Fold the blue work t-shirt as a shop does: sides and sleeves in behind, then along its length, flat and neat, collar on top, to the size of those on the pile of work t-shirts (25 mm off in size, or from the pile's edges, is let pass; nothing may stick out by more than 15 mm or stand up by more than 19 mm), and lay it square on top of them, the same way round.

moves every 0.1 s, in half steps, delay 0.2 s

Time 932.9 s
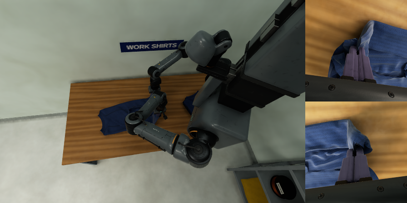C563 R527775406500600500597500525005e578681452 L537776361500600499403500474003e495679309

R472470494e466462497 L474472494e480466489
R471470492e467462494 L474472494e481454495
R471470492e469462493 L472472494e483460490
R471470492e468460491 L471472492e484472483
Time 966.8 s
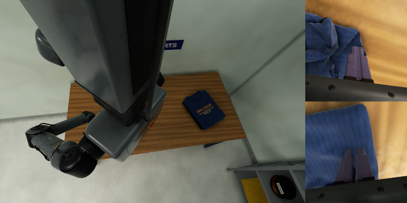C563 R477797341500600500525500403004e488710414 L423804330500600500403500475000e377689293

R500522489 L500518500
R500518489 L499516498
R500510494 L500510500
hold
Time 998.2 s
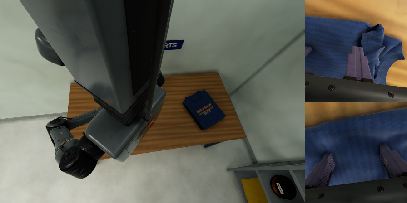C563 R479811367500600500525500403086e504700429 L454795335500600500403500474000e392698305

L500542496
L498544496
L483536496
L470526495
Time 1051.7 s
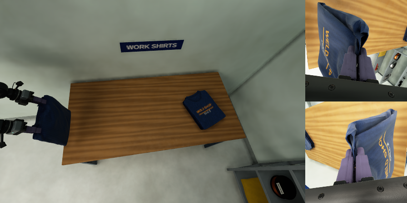C563 R356716306557582508419558488008e276690232 L349717352557582509581442513008e243695372

hold
Re498498486
hold
R498498496e499498487 L499498498
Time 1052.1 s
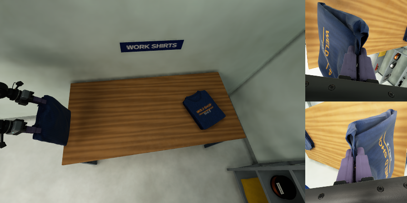C563 R356716306557582508419558488008e276689228 L349717352557582509581442512008e244695372

R489498500502498504500e493500494 L491498499500500504500e515496526
R484498498500500506500e487504501 L484496498499500507500e525490546
R481496497499500507500e484508509 L481496497499500507500e532486556
R478496498499500507500 L479496496499500507500e537482565
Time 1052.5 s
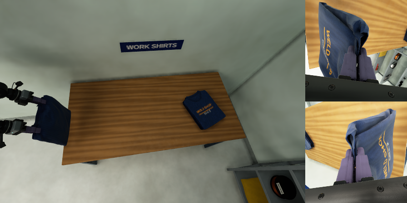C563 R354716305556583508418557488008e275688226 L347716352556583508582444513008e247694377

R474496495499500509500 L477494496499500507500
R474496495499500509500 L473496498499500509500
R471498497499500509500 L471498499498500512500e533470564
R471496497497500510500 L471496497498500512500e516476550
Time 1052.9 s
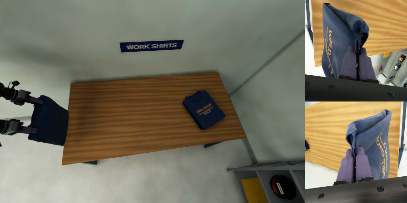C563 R349715304551586508415551488008e271691228 L342715351552585508584448513008e255688392

R468496496497500510500 L467496494498500512500e508482540
R467496494497500510500 L465496495498500512500e500488530
R465496493498500512500e483506507 L464496495498500512500e493494525
R464496495499500513500 L464496495498500512500e488496518
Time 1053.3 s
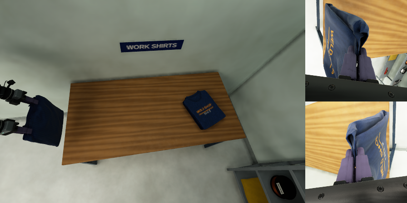C563 R342715304545589507412545487008e267692230 L335715350544589507588455514008e257684402

R464498495498500512500 L463496494498500512500e488498513
R463498494498500512500 L463496494498500512500e494496511
R460500493498500512500 L463498494496502512500e498496512
R461500494498500512500 L462498496496502512500
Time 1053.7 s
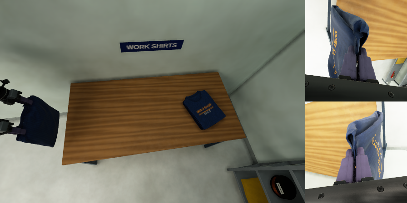C563 R334714302537593506408537486008e263693231 L327714349536593506592463514008e255683406

R461500494498500512500 L461500494498500512500
R462498496497500510500 L460500493500500511500
R461498494497500510500 L461500494499500509500
R463500494497500510500 L461500494499500509500
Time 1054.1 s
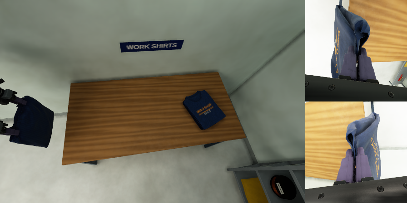C563 R326714301529596505405529486008e259694231 L319714347528596504595471515008e255682408

R461500494499500509500 L463500494497500510500
R461500494499500509500 L463500494497500510500
R464500495497500510500 L464500495499500509500
R466500497497500510500 L464500495499500509500
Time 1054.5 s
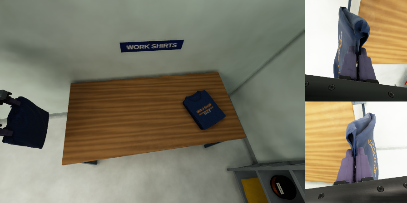C563 R317714299522597503404522485008e254694230 L310714346522598503596478515008e253682410

R465500495499500509500 L465500495499500509500
R465500495499500507500 L467500494499500509500e470512495
R468500496499500507500 L470500495499500507500e446526483
R470500495499500507500 L470500495499500507500e436530476
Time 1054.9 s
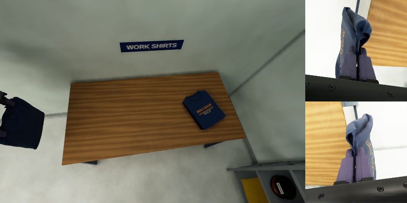C563 R309714298516599502402516485008e251694230 L302714345515599503598484515008e249682411

R472500496500500506500 L472500496499500507500e437526472
R477500496500500506500 L476498495e438524469
R479500496498500505500 L479500496500500504500e439522467
R484500498 L482500499e450518468
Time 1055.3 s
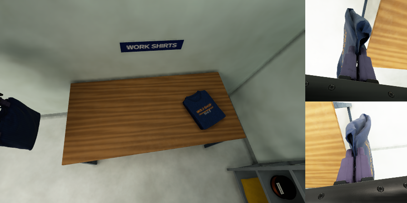C563 R303714297511599502402511485008e248694229 L296714344510599501598490515008e236688405

R493500499501500502500 Le473508483
R497500499 L498500501
hold
hold
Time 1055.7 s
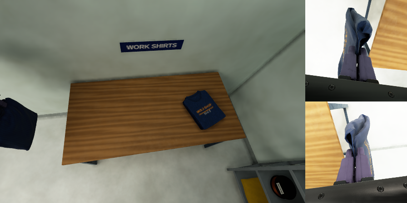C563 R300714297509600502402509485008e247694229 L293714343508600501599491515008e229691400

hold
hold
hold
B501499501
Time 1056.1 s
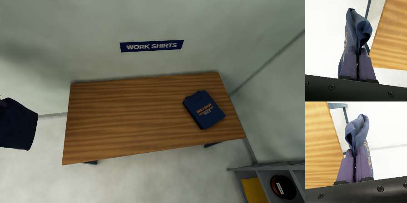C563 R300714297509600502402509485008e247694229 L293714344509600501598491515008e229691400

B503497502
B506494504
B509490507
B513487509
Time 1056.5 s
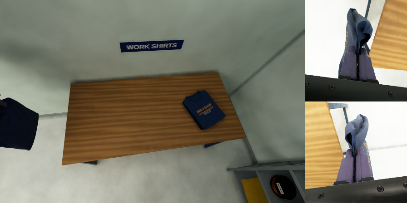C563 R301714297509600502402509485008e249694228 L294714343509600501598491515008e230691399

B516484511
B519481514
B522478516
B526474518
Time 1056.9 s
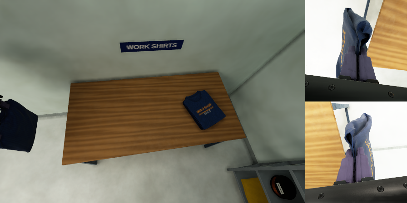C563 R308714294509600502402509482008e259694223 L300714340509600502598491518008e234691394

B529471520
B531469522
B534467524
B536464526
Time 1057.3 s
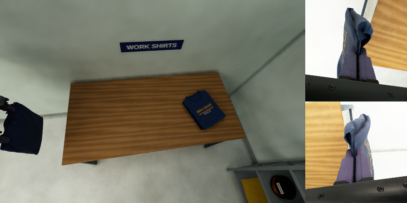C563 R323714289508600502403509476008e279694215 L311714335508600502597491524008e243691384

B539462528
B541460529
B543458530
B545456532
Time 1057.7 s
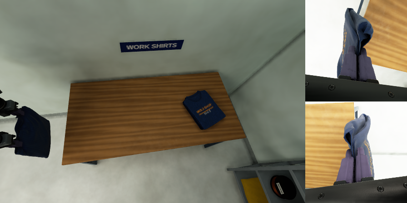C563 R343714284508600503406509468008e306694206 L328714328508600503594491532008e257691372

B547454533
B549453534
B550452535
B551451536
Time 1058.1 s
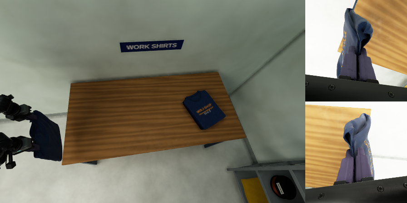C563 R368714280508600504409509459008e340694199 L349714323508600503591491541008e274691358

B552450536
B553449537
B553448537
B553448537
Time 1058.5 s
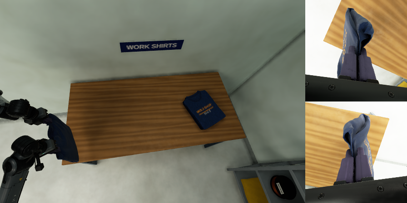C563 R397714278507600505414509449008e378694194 L373714319508600504586491551008e295691346

B553449537
B553449537
B552450537
B552450537
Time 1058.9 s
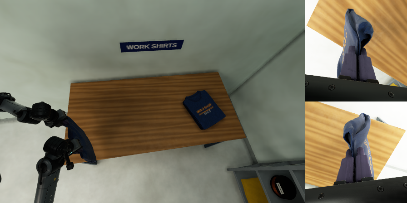C563 R427714280507600505421509440008e418694194 L398714317507600505579491560008e317691335

B551451536
B550452535
B548453533
B546454533
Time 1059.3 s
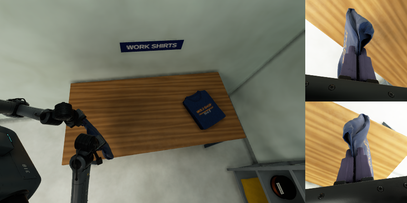C563 R455714285506600506428509431008e455694199 L423714319506600506572491569008e340691328

B545456532
B543458530
B541460528
B539462527
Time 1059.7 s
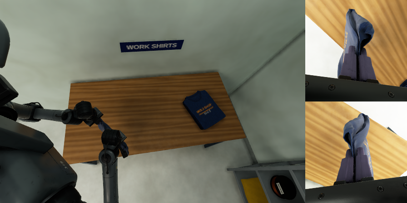C563 R480714292506600507435509424008e488694206 L444714323506600507565491576008e361691323

B536465526
B533467524
B531470522
B528472520
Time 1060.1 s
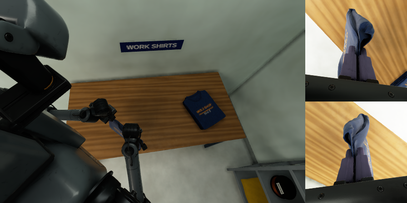C563 R500714300505600507442509419008e514694215 L462714327505600507558491581008e378691321

B525475518
B522478516
B519481513
B515484511
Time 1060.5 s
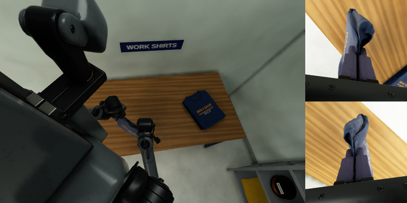C563 R514714306504600507447509416008e532694222 L474714331505600507553491584008e390691320

B512488509
R497500499 B509491506
B506494504
hold
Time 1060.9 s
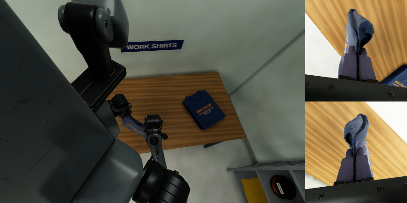C563 R521714310504600508449509414008e541694226 L480714334504600507551491586008e396691320

B500498502
B500494503
B501489506
B502484509
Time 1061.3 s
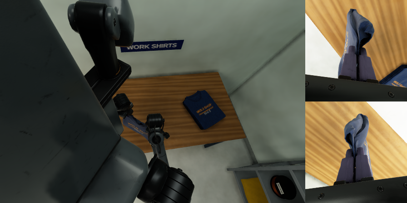C563 R522714311504600508450509414008e543694226 L481714334504600508550491586008e397691319

B502480512
B503475514
B503471516
B504467519
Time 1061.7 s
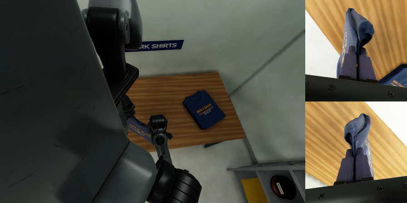C563 R527714309504600508453509412008e552694225 L486714332504600508547491588008e403691314

B504463521
B505459523
B505455526
B505451528
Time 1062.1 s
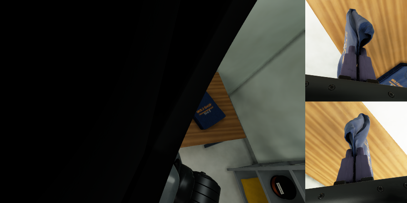C563 R539714307503600508458509410008e569694224 L496714327504600508542491590008e415691303

B506448530
B507445532
B507442533
B507439535
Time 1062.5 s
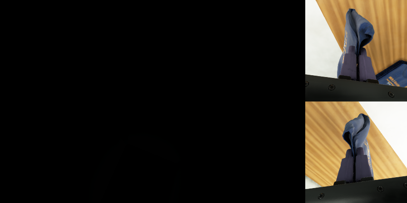C563 R555714304503600508466509406007e593694225 L511714321503600508534491594008e433691289

B508437536
B509435538
B509433539
B509431540
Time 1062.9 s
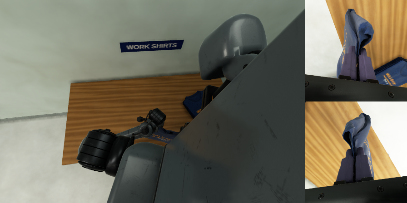C563 R575714304502600508476509403007e622694229 L530714315502600508524491597008e456691275

B509429540
B509428541
B509428542
B509427542
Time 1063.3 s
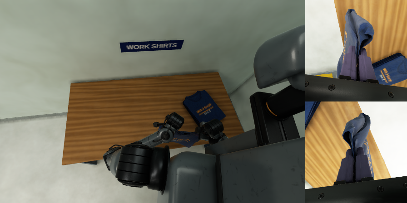C563 R598714306501600509489509401007e655694238 L551714311501600509511491599008e484691263

B509427542
B510426542
B510427542
B509428542
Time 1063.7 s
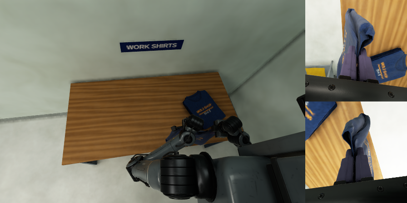C563 R622714310500600509502509400008e687694250 L575714310500600509498491600008e514691253

B509429541
B509430540
B509431539
B508432539
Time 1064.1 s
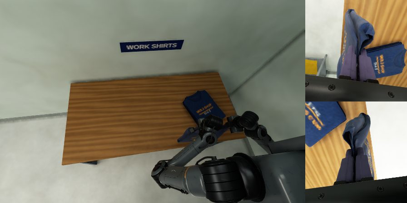C563 R645714318499600509514509401007e716694267 L598714312499600509486491599008e544691247

B508435538
B508437536
B508440534
B507443533
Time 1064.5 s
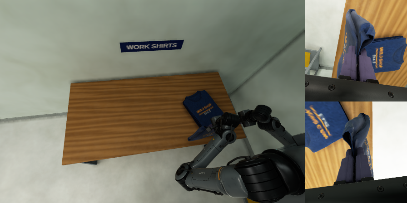C563 R664714328498600508526509404007e741694285 L619714316498600508474491596008e573691246

B506446532
B506449529
B506452527
B505455526
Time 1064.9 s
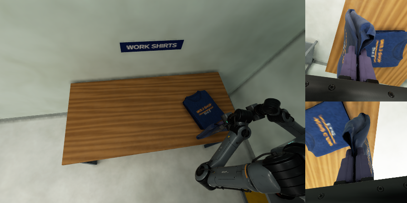C563 R680714338497600508535509407007e760694303 L636714322497600508465491593008e596691247

B504459524
B504464521
B503468518
B503472516
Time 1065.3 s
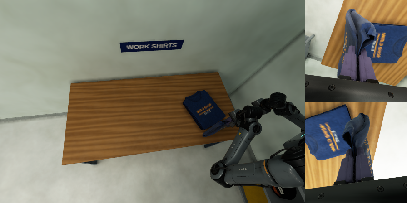C563 R691714347496600508542509410007e773694317 L649714327496600508458491590008e614691250

B503476514
B502480511
B501485508
B501490506
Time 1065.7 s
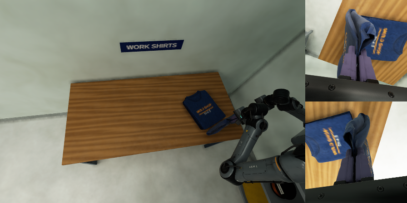C563 R698714353496600508547509412007e781694326 L656714331496600508453491588008e625691252

B501495503
hold
hold
hold
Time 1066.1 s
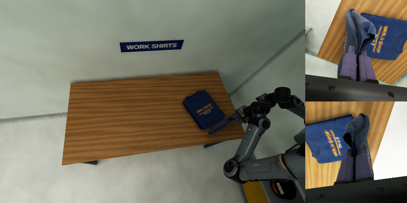C563 R700714355496600508548509413007e782694328 L658714333496600508452491587008e627691253

hold
hold
hold
hold
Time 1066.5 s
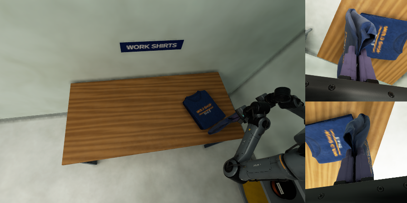C563 R700714355496600507548509413007e782694328 L658714332496600508452491587008e627691253

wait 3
R498500505 L500500504
R497500510500498500500 L499502509500498500500
R496500512 L496502512
R496502512500498500500 L496502512500498500500
R495502515 L498504512500498500500
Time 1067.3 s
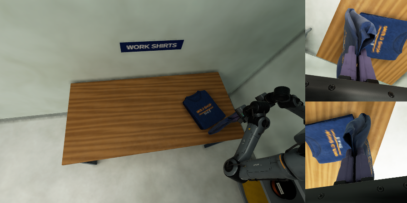C563 R699714357496600507549509413007e781694328 L658714334496600507451491587008e628691254

R495502515500498500500 L498506512500498500500
R495504515 L496506512500496500500
R495506515500498500500 L496506512
R493506516502496499500 L496508512500498500500
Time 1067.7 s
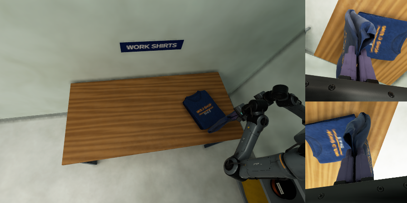C563 R698715360496600507550508414007e779695328 L657715337496600507450491586008e629692256

R493508516 L496510512500498500500
R493508516500498500500 L495510515500496500500
R493508516500498500500 L495512513
R493512516500498500500 L494514511
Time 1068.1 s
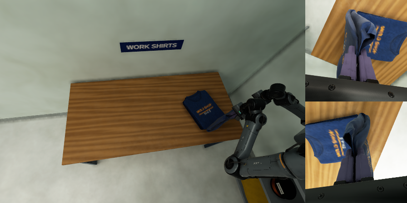C563 R697717363496600507551509415007e777695328 L657717340496600507448492585008e631692257

R495514513 L494518511
R494518511 L492520512
R492520512 L492520512
R492520512 L490516513
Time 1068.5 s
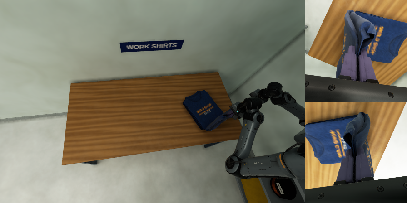C563 R696720366496600507552508415007e776695328 L655721342496600507447492585008e633693258

R491518515 L491516515
R492516516 L492514516500500500500
R490514517500498500500 L490514517
R488514518 L488512518499500498500
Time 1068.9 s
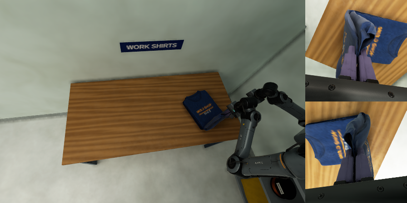C563 R694724369496600507552508415007e774696328 L653725345496600507447492585008e635694259

R488514518497500499500 L490512517497500499500
R490514517 L490512517
R488514518 L488514518
R489514520 L490514517
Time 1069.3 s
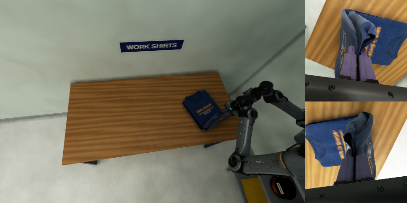C563 R691727373496600506553507415007e769696328 L651728349496600506447493585008e638694262

R489514520499500498500 L490512517499500498500
R488512518 L488512518497500499500
R490512517498500501500 L488514518
R490514517498500501500 L491514519
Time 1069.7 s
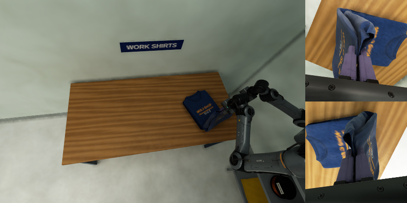C563 R688730377497600505553506415007e765696329 L648731353497600504447495585008e641695265

R488514518 L491512519499500498500
R489512520499500498500 L488512518
R491514519 L490512517
R490514517497500499500 L489514515497500499500
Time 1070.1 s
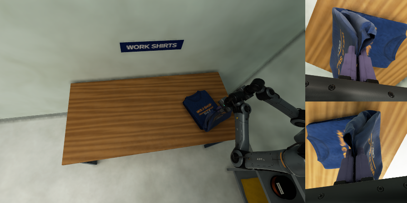C563 R686734381498600504553505415007e761696330 L646734357498600504447496585008e644695268

R489512515 L491514515
R490512517 L492512516
R491514515499500498500 L491512515497500499500
R489514515497500499500 L491514515
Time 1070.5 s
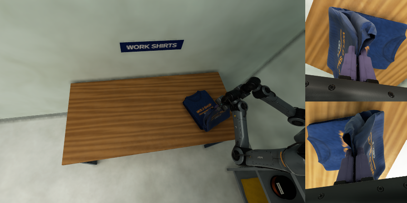C563 R684737385498600503553503415008e757696332 L644737360499600502448497585008e646695272

R490512517497500499500 L489512515
R493514514 L491512515499500498500
R491512515499500498500 L493512514
R491512515 L493512514497500499500
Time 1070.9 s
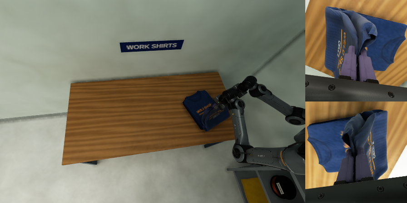C563 R682740388500600501553501415008e753695333 L641740364500600501448499585008e648695275

R492512512497500499500 L492512512
R494512511 L492512512
R492512512 L494512511498500501500
R492512512 L494510511497500499500
